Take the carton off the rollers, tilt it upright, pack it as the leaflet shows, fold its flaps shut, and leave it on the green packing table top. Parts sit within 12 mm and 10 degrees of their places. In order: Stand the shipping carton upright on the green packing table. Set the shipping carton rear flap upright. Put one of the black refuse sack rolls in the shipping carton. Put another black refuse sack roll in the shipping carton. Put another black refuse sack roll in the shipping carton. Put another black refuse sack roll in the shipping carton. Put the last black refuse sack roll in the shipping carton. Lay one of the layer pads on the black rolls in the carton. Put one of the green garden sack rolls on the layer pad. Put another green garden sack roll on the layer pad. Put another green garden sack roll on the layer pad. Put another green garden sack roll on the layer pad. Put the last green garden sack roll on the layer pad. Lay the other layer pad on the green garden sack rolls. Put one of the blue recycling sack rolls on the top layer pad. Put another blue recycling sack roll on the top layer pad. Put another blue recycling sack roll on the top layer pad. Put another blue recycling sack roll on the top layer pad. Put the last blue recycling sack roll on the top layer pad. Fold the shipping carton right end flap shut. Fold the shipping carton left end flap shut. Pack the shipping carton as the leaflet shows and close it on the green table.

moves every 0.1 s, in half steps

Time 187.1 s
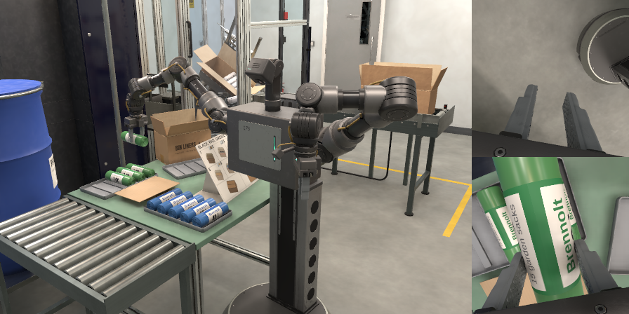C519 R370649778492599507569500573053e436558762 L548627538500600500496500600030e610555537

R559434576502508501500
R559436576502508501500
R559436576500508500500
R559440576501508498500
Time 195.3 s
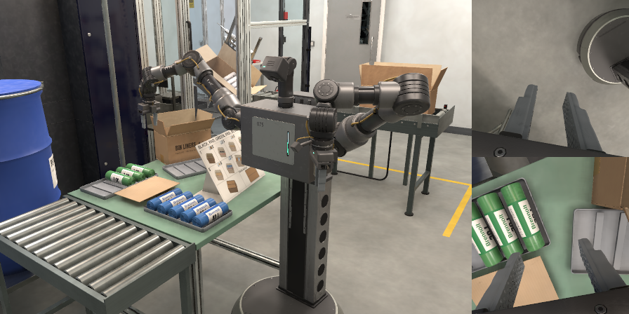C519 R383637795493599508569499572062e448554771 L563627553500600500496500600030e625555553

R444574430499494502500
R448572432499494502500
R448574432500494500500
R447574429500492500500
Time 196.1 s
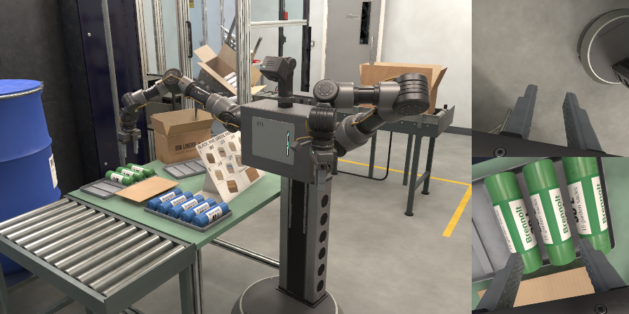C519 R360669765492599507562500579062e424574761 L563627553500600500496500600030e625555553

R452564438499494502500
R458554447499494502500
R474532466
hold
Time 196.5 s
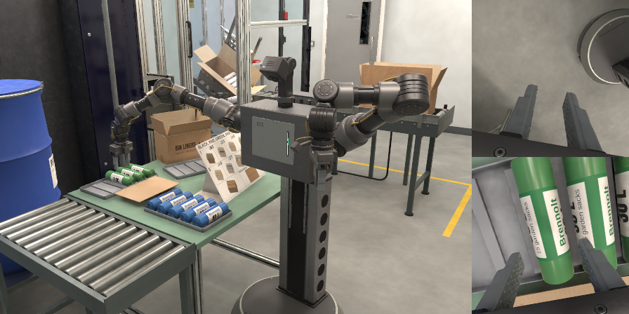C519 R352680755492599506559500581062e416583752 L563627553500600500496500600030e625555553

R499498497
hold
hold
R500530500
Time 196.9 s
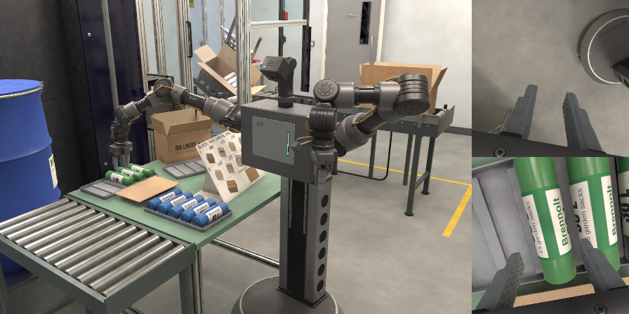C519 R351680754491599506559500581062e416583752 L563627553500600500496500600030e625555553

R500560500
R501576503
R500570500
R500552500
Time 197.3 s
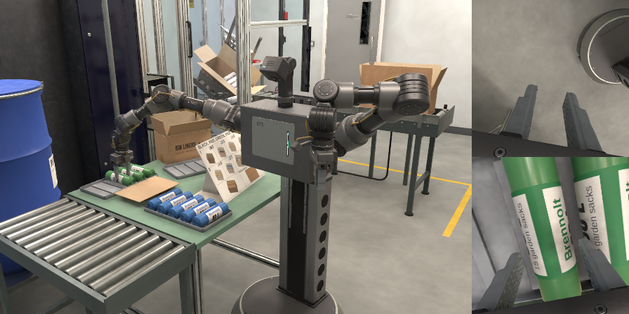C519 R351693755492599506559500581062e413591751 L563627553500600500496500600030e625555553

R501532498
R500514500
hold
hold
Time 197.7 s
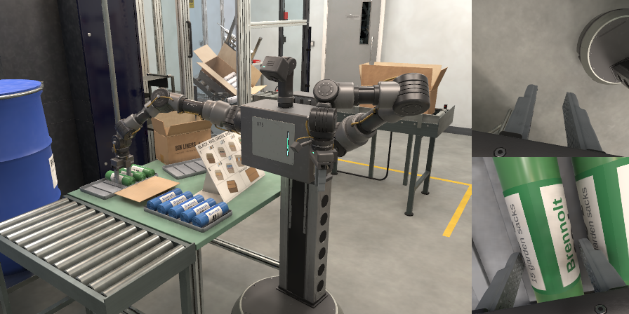C519 R351698754491599506559500581062e412593750 L563627553500600500496500600030e625555553

R500500500500500500460
R500500500500500500460
R501498498500500500460
R500498500500500500490
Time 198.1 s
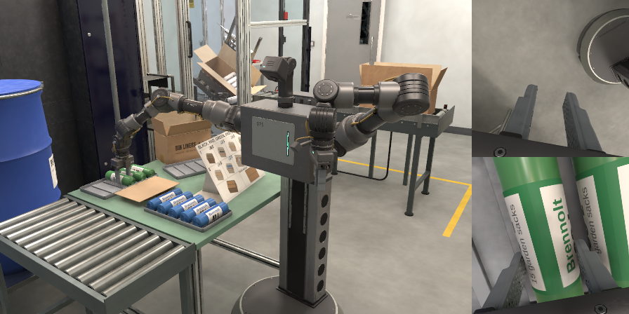C519 R351698754491599506559500581053e412593750 L563627553500600500496500600030e625555553

R500498500500500500490
R500498500500500500490
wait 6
R501498498
hold
hold
hold
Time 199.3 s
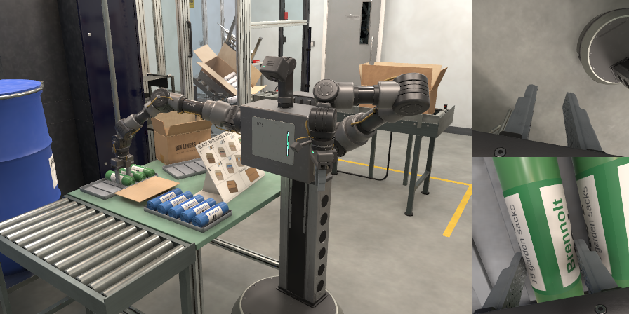C519 R351698754491599506559500581053e412593750 L563627553500600500496500600030e625555553

R500472500
R502444501
R505412504
R513398515
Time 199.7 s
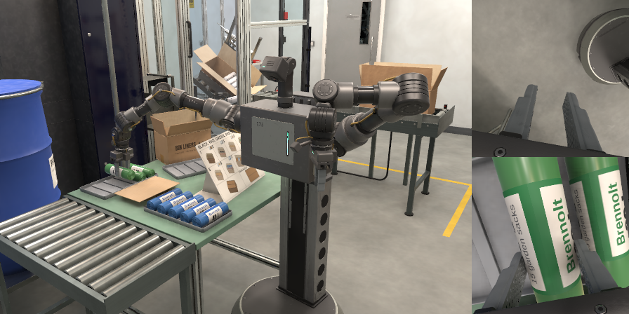C519 R352685755491599506559501581053e415587752 L563627553500600500496500600030e625555553

R526398534500504500500
R541410554501506498500
R549420569501508498500
R552422573501508498500
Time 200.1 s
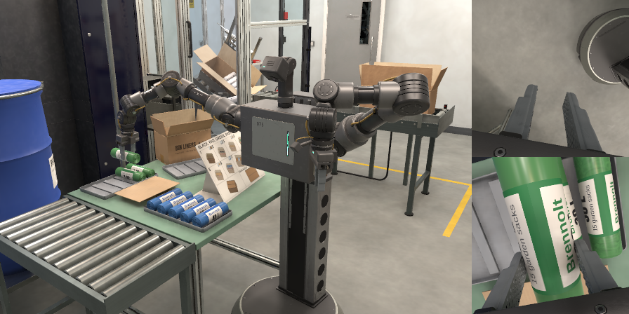C519 R360668766491599506562501578053e424575761 L563627553500600500496500600030e625555553

R554424574501508498500
R555424572501508498500
R555424572500508500500
R554422574500508500500
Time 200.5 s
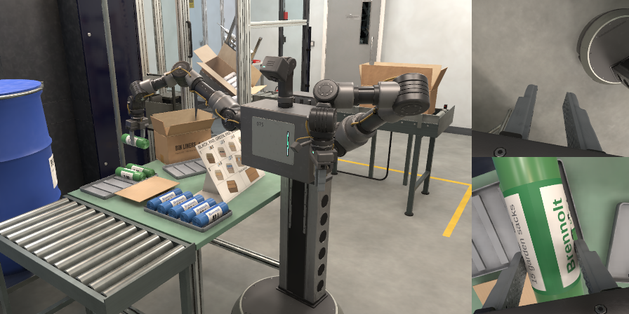C519 R371653780492599506566501575053e436565769 L563627553500600500496500600030e625555553

R554422574501508498500
R552422573503508499500
R551424570502508501500
R552424573500508500500
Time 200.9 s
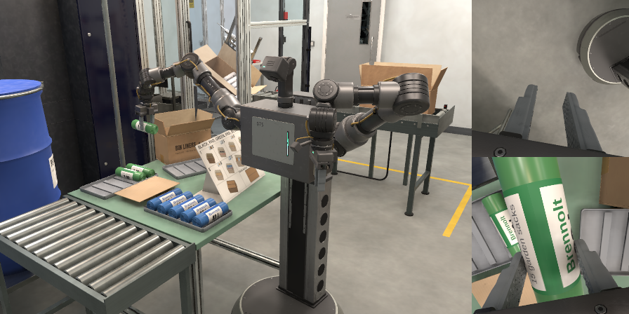C519 R381637795492599507570501571053e447556773 L563627553500600500496500600030e625555553

R556430575500508500500
R557440577501508498500
R560458583501510498500
R564476590501510498500
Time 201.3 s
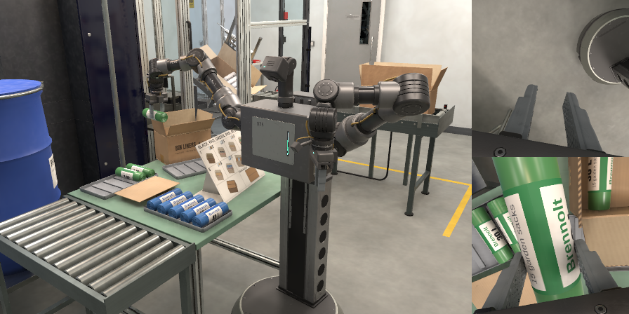C519 R391627809493599507574500567053e455551774 L563627553500600500496500600030e625555553

R569494594500510500500
R571502595502510501500
R569504594502510501500
R567504593503510499500
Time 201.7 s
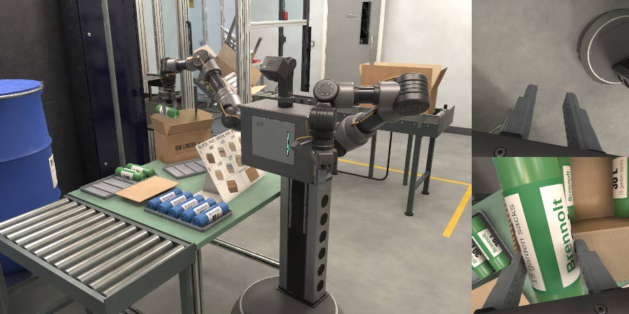C519 R407627830493599508579501561053e461552780 L563627553500600500496500600030e625555553

R566506590501510498500
R566506590501510498500
R560506583502508501500
R553504571502508501500
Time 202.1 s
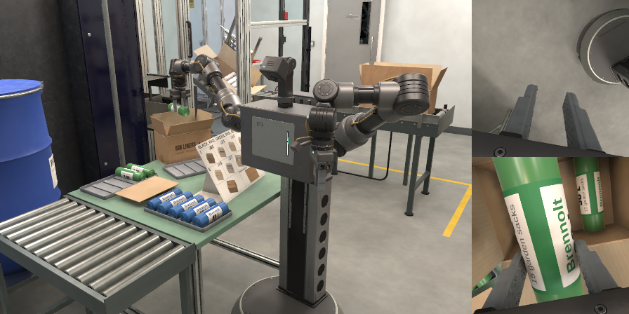C519 R420628848494599508583501556053e463558785 L563627553500600500496500600030e625555553

R532502541
R513498515
hold
hold
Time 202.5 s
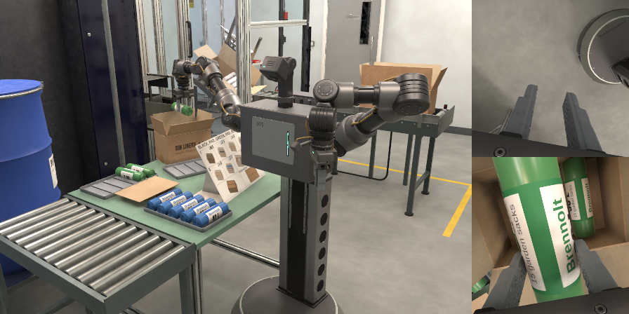C519 R423628851494599509584500555053e463560787 L563627553500600500496500600030e625555553

hold
R500494500 L502496501
R500482500e498482499 L500482500e500484500
R500464500e498466499 L500466500e500466500
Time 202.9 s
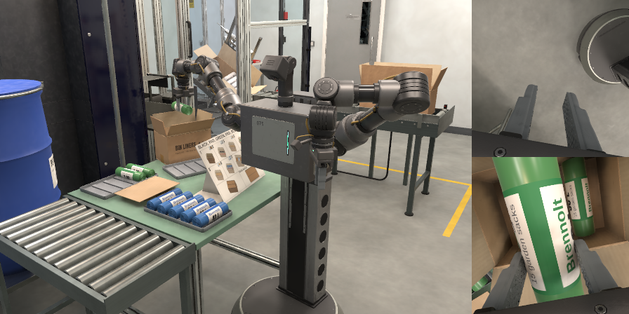C519 R423626851494599508584500555053e463559786 L563624553500600500496500600030e625554553

R500450500e498454499 L501452498e499452502
R500444500e497452496 L503446499e501450503
R500446500e497450496 L500446500e499452502
R500452500e499454497 L500454500e500454500
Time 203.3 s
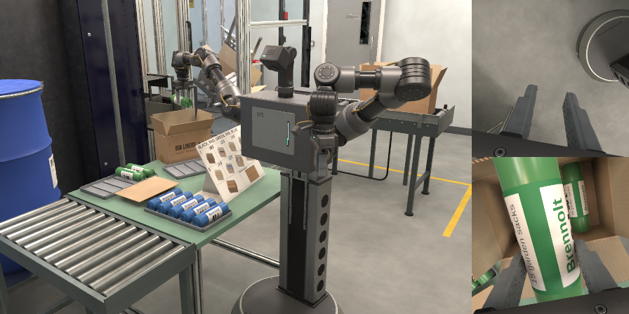C519 R423615851494599509584500554053e463549786 L563614553500600500496500600030e625544554

R501460498e502458501 L500462500e499458497
R500470500e505462504 L500472500e500464496
hold
hold
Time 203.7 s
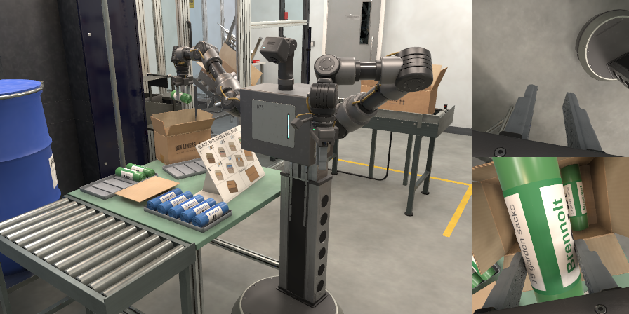C519 R423611851494599509584500554053e463542786 L563609553500600500496500600030e625537553

R501500498
hold
hold
R500522500
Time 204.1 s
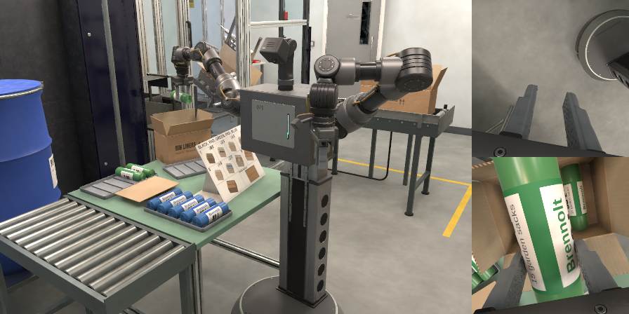C519 R423611851494599509584500555053e463542786 L563609553500600500496500600030e625537553

R500548500
R498564499
R498560499
R498538499
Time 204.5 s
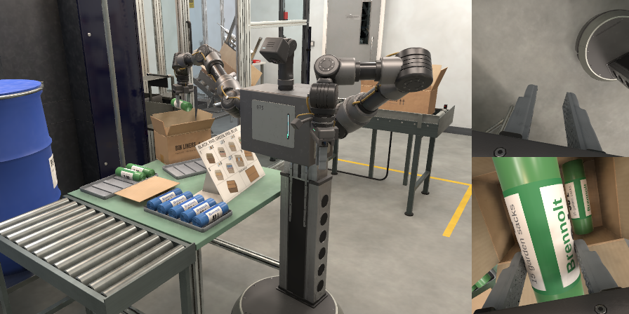C519 R422623851494599508584500555053e465547790 L563609553500600500496500600030e625537553

L501500498
R503498499
R503496499
hold
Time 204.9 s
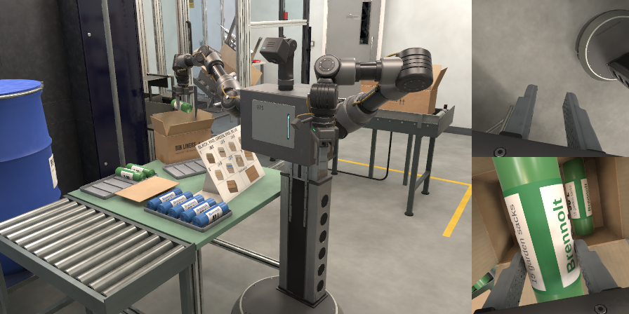C519 R422624851494599509584500555053e466547791 L563609553500600500496500600030e625537553

R499514502
R499544502
R498574504
R497592507
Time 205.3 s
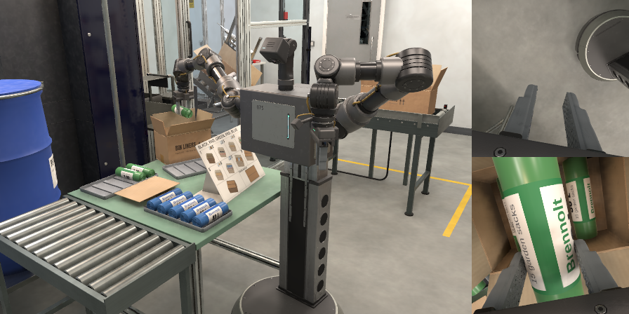C519 R422634852494599508584500554053e466552793 L563609553500600500496500600030e625537553

R496596509
R493594510
R493592510
R496598505
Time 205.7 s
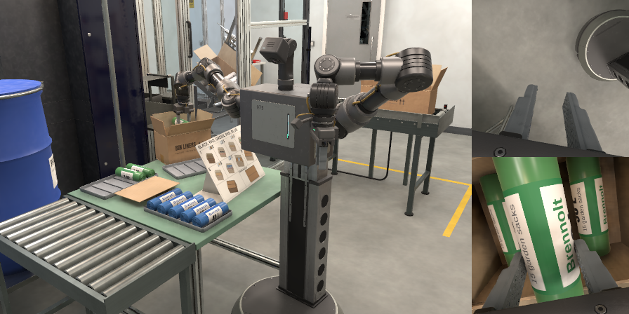C519 R421654854494599508584500555053e464564797 L563609553500600500496500600030e625537553

R499604502
R502606501
R500600500
R498584499
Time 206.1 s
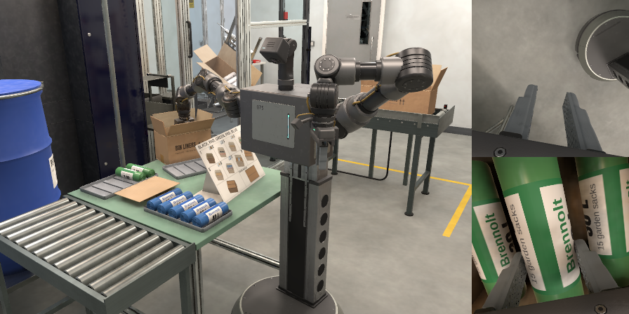C519 R421675854494599508584501555053e463578800 L563609553500600500496500600030e625537553

R510558507
R526534514
R543514527
R551504533
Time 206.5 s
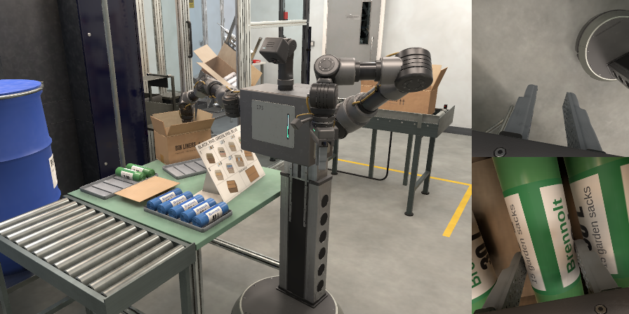C519 R425682856494599509584500555053e464585801 L563609553500600500496500600030e625537553

R531502519
R490500493
R454500470
R443498462501500498500
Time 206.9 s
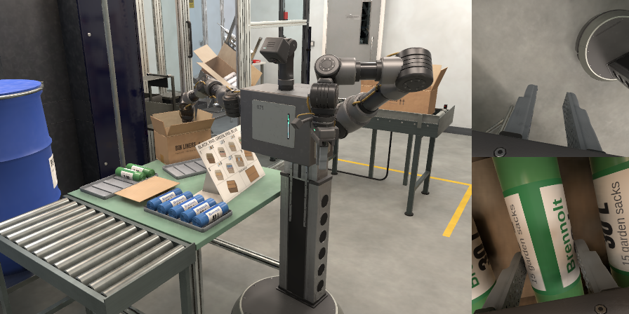C519 R424683856494599509584500555053e464586801 L563609553500600500496500600030e625537553

R441498461
R444498463
R453500469
R468502479
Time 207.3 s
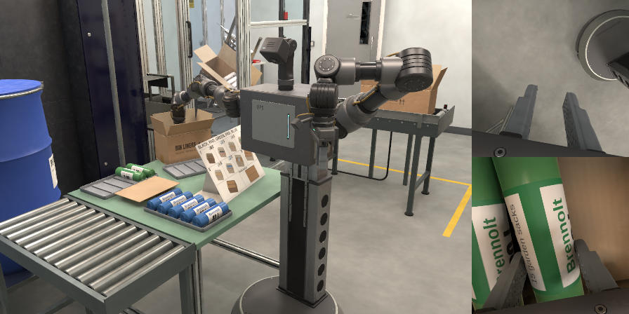C519 R414682849495599509584500554053e457585798 L563609553500600500496500600030e625537553

R482502487500500500510
R495500496500500500506
hold
hold
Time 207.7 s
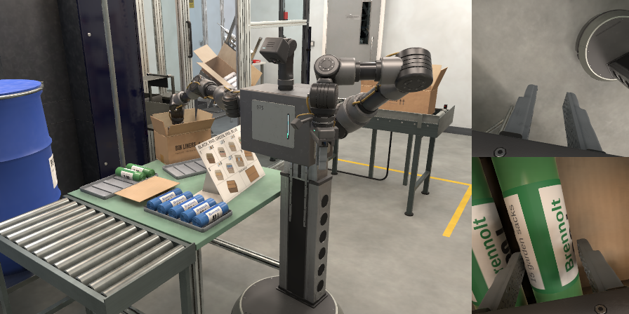C519 R412683848495599509584500554059e455586797 L563609553500600500496500600030e625537553

hold
hold
hold
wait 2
R500470500
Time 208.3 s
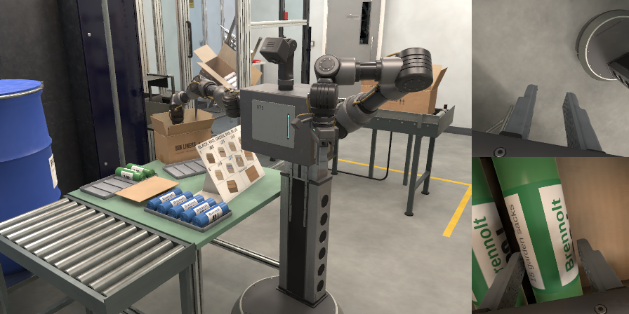C519 R412683848495599509584500555059e455586797 L563609553500600500496500600030e625537553

R502438501500500500503
R504406502e519442502
R506392501e521432499
R505386498
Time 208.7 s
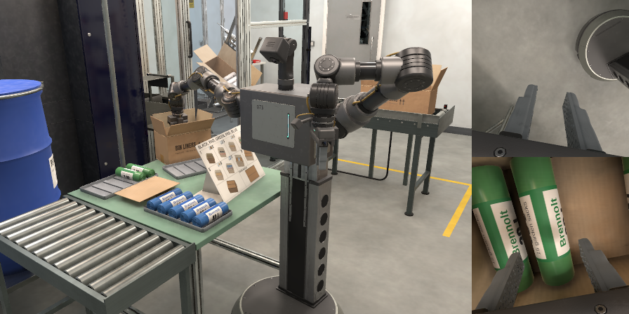C519 R412666848495599509584500554062e458575798 L563609553500600500496500600030e625537553

R504386495
R497386488500498500500
R491388476500496500500
R481400456497492501500
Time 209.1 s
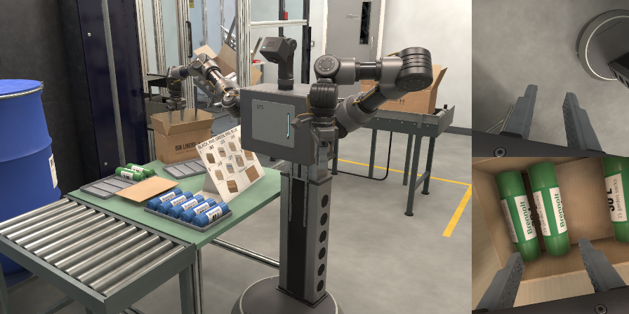C519 R412641845494599510583499556062e461558794 L563609553500600500496500600030e625537553

R472418436497490501500
R460446415498486499500
R453474403500484500500
R450494395498482499500
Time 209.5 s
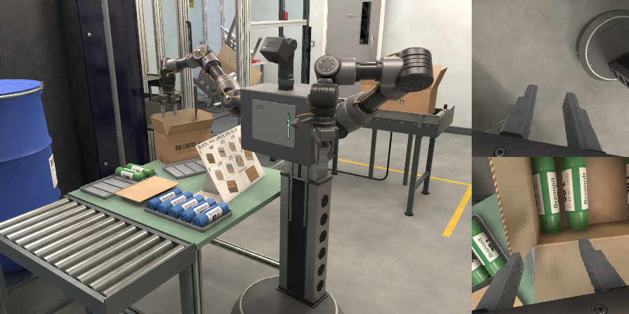C519 R403631827493599509577500564062e461547789 L563609553500600500496500600030e625537553

R448500394498482499500
R450504395498482499500
R450508395499484502500
R451518398499484502500
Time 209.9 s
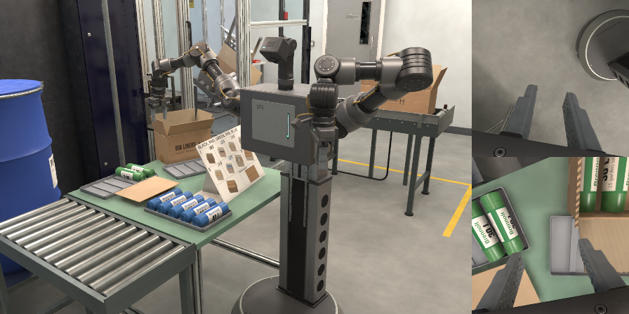C519 R393632806492599508569500573062e458544785 L563609553500600500496500600030e625537553

R452532400500484500500
R455552408498484499500e457534493
R456566414498484499500
R459574417497486501500
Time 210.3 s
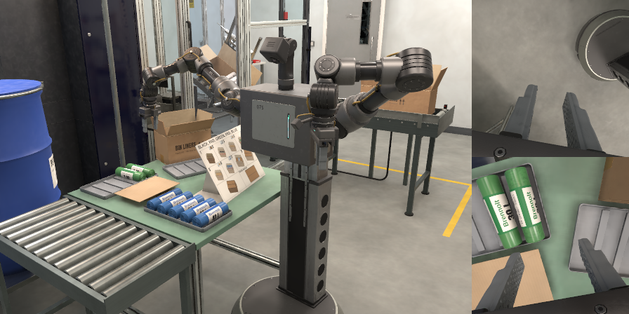C519 R384643788492599507560499580062e449550783 L563609553500600500496500600030e625537553

R463576419499488502500
R465576420499488502500
R463576419500486500500
R462576421500486500500
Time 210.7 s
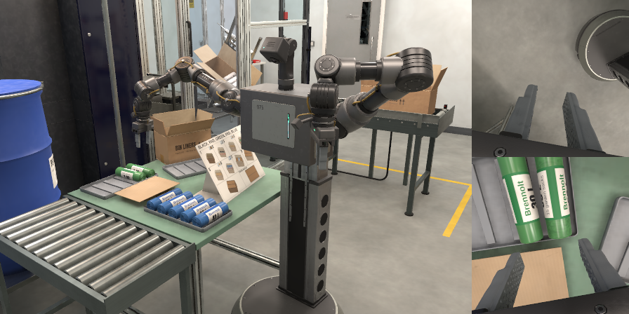C519 R376658771492599506552500585062e438561780 L563609553500600500496500600030e625537553

R462578421500486500500
R461576422499486502500
R463574423499488502500
R466568427499488502500
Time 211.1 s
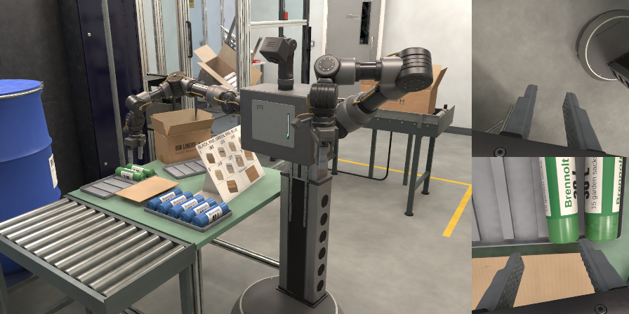C519 R369674755491599504544500590062e428578775 L563609553500600500496500600030e625537553

R471560438502490501500
R484536464
R493514486500498500500
hold
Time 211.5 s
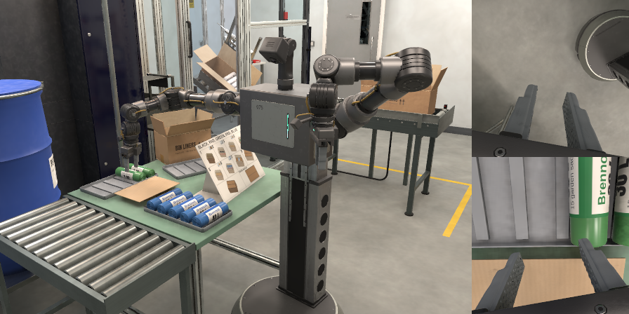C519 R365680749491599504541500591062e424595772 L563609553500600500496500600030e625537553

hold
hold
R500500500 B504500496
B516500484
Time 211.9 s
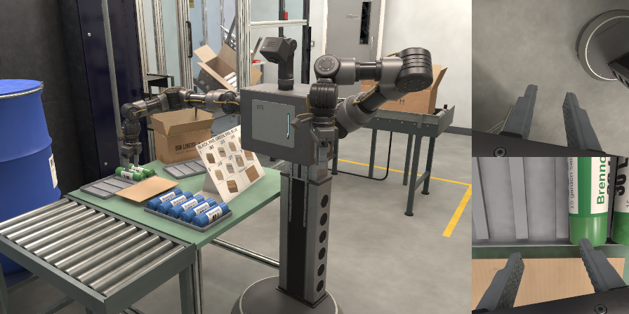C519 R366680750490599504541500591062e424595772 L562609553500600500496500600030e624537552

B532499468
R496502498 L492502494 B546498453
R493506497 L486504491 B553497446
B554497447
